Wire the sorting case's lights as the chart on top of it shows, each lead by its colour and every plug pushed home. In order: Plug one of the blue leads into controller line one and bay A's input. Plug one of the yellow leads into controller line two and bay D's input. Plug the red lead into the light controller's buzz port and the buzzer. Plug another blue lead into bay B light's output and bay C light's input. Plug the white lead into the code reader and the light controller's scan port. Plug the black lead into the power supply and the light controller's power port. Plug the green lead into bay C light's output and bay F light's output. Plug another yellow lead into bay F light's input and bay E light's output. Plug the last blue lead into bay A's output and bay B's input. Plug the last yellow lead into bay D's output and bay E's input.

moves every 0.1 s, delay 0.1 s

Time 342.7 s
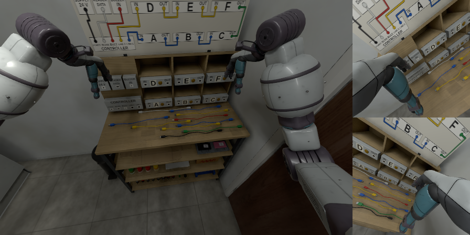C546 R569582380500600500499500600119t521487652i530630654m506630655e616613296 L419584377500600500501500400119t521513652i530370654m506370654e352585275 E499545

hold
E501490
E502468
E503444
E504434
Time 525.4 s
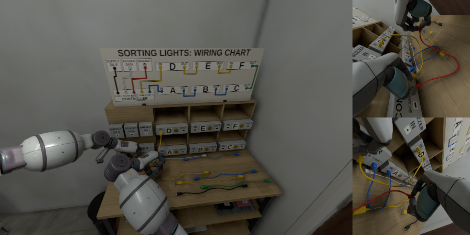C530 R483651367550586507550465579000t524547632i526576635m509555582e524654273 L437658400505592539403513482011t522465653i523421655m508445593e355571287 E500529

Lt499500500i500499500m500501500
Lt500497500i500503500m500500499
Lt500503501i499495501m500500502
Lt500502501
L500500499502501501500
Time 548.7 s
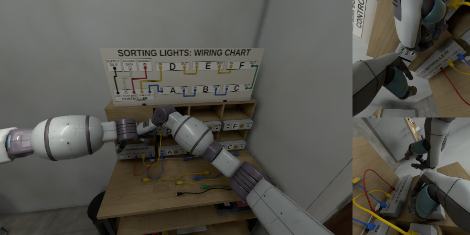C530 R459629408495589545400498492000t524549633i527573635m509554588e569611319 L426626384454589501524513404012t521464653i524420655m509446592e361560296 E500529

Ri501496500
Ri501495500
hold
Rt499494500i499502500 Lt500499500i500501500
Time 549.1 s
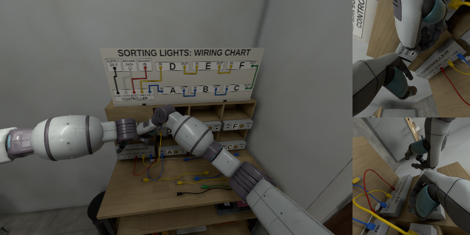C530 R459629408495589545400498492000t524551633i528568636m509555593e569611319 L426626384454589501524513404012t521464653i524420655m509446592e361560296 E500529

R500499499t500491500i499507500 L499500499
R500496498t500489501i499510500 L498500496
R501493496t500489501i498511500 L497500494
R501490494t500489500i499511499 L495500492
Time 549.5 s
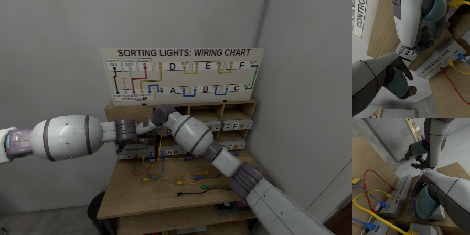C530 R459628407495589545400498492004t524541634i527576636m509555593e569611319 L425626383454589501524513404010t521464653i524420655m509446592e360560295 E500529

R501487492t500489500i498511500 L493500489
R502484490t500489500i499511500 L492500486
R503481488t499489504i498510505 L491501484500499499500e490497488
R505481487500501500500t498489510i498507508 L493501485
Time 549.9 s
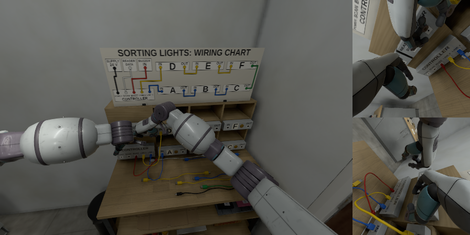C530 R459622403495589546400498493025t524527634i525590635m509555593e572610320 L422626378455589501524513404010t521464653i524420655m509446592e356560291 E500529

R511483487500504500500t496489514i497510514 L497501488501497497500
R520488487500507500500t499492513i498510514e521498496 L504502491503496495500
R527492487500510500500t501491509 L509503495504494493500
R530493486500511500500t502489505i500510504 L513503498504493492500
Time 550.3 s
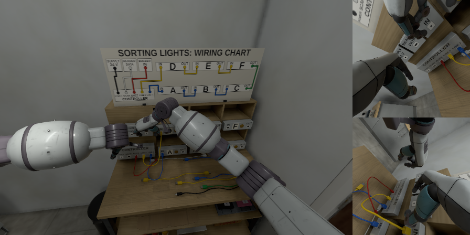C530 R466616398499589546400498500045t521514650i521604653m509555593e580610318 L422627373460591502529515406010t521464653i524421655m509446592e354561289 E500529

R532494485499511500500t502488502i500511501 L514505499504493491500
R532492485499512500500t502490500i500511500 L514504500504493491500
R532492485500512500500t500493500 L514503500504493492500
R532495485500512499500t498496500 L514503499504493492500
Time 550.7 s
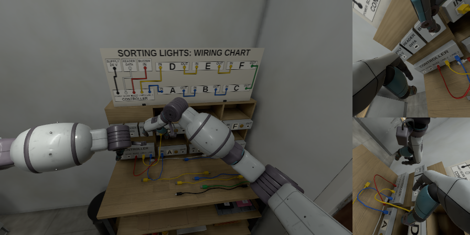C530 R479612391506589546402498517065t524500653i521617654m509555593e591612314 L429629373472596504541516410010t521464653i524420655m509446592e356564290 E500529

R533494486499512499500 L514503498505493492500
R533493488499511500500 L514503498505493491500
R534494488500511500500 L513504499504494491500
R534494487500512499500 L513504499504494492500e503505503
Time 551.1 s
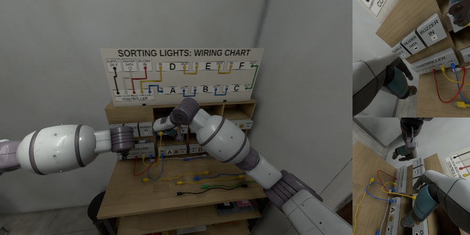C530 R494610385513589544406498533068t522497653i521618654m509555593e601614309 L435630373483598508552515416010t521464653i524421655m509446592e357567291 E500529

R533492486500512499500 L513504499505493492500
R530494487499512500500 L513504499504493492500
R524500489497512502500 L512505499503495493500
R518505493497511503500 L510506500503496495500
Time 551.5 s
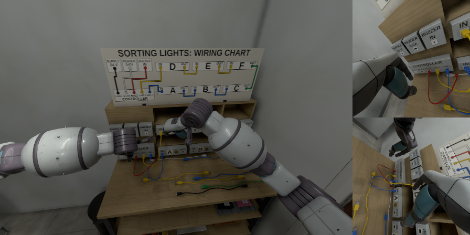C530 R507608380520589541413497549068t522497653i521618654m509555593e609614304 L441632372494599512562513422010t521464653i524421655m509446592e358570293 E500529

R512509496496511505500 L508507502502497497500
R510512497495511506500 L508508502501498497500
R508513497495511506500 L508507502501498498500
R507513497496510506500 L507507501501498498500
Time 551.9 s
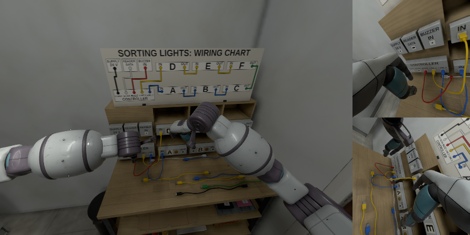C530 R513612377519593532423494563068t522497653i521618654m509555593e611619299 L445635373499599515565512425010t521464653i524421655m509446592e361573294 E500529

R506512497496510506500 L507507501501498498500e504502504
R507512497495511507500 L507507501502498497500
R507512497495511507500 L508507501
R508514496495511506500 L508508501501499498500
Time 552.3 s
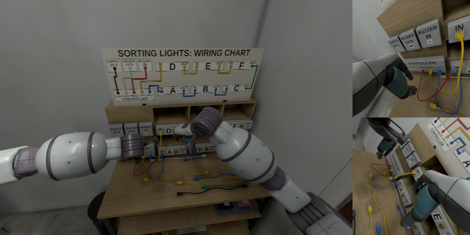C530 R515617376513597522434492575068t522497653i521618654m509555593e611624295 L448638374502598517568511428010t521464653i524420655m509446592e362575296 E500529

R508512497496511506500 L508507501501498498500
R508513497496510506500 L508506501501498497500
R507513497496510506500 L508507501501498497500
R507512497496511507500 L507507501502498498500
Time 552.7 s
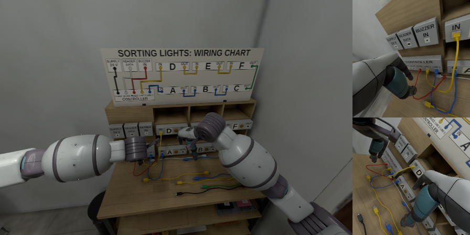C530 R519623374507599514448491585068t522497653i521618654m509555593e611629290 L452641374505598518570510429010t521464653i524421655m509446592e364578297 E500529

R507512497495511507500 L507507501502498498500
R508513497495511506500 L508507501501498498500
R508513497495510506500 L508506501501498498500
R508513497496510506500 L508507501501498497500
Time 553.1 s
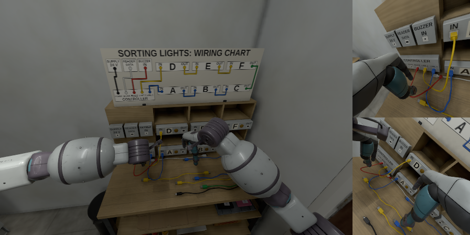C530 R521628372499600507463493593068t522497653i521618654m509555593e611634284 L455644375507598520572509432010t521464653i524421655m509446592e367581299 E500529

R508512497496510506500 L507506501501498497500
R507512496496510506500 L506506500501499498500e503502503
R506511496496509505500 L505505501502499498500
R505510497497507504500 L505505501
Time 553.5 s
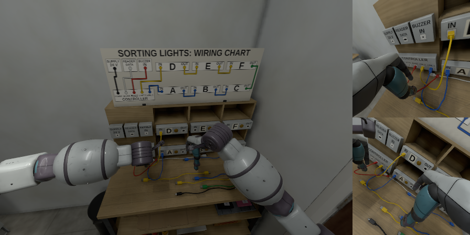C530 R524633370490599502477496597068t522497653i521618654m509555593e611639279 L458646375510597522574508434010t521464653i524421655m509446592e368582300 E500529

R504507499498506503500 L505504501501499499500
R504507499498505503500 L504503501500499499500
R503506498498504503500 L503503501500499499500
R502504499499503502500 L502502500
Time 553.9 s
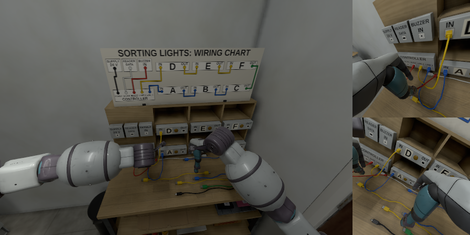C530 R526636369484599499486499599068t522497653i521618654m509555593e611641275 L460648375511597523575507435010t521464653i524420655m509446592e369584300 E500529

R501502499499502501500 L502501500
hold
R500501500500501500500
hold
